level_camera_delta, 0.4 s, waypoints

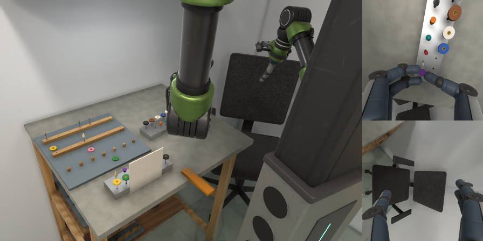R 360 368 1025, -16 65 74, -7 -76 65, 126, tips 0 -75 146, 12 74 147, -12 74 147. L 36 555 911, 0 100 0, -78 0 62, 3, tips 0 11 130, 12 -12 132, -12 -7 130. Base. Camera 629, 5 55 83, 100 -9 0

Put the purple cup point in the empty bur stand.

R500500500500500500500t500500500i500500500m500500500 L499509499500500500497t500498499i500503498m500499500 B500500500
